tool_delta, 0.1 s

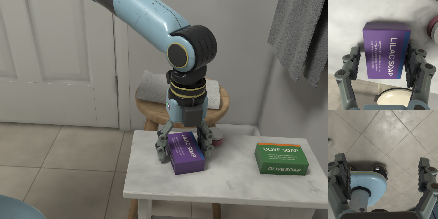R -261 278 -219, 0 100 1, -73 0 -68, 104. L 54 437 493, 1 100 0, 98 -1 22, 73. Camera 955, 2 56 83, 100 -4 0

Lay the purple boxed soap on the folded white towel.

R500500500 L500500500500500500480
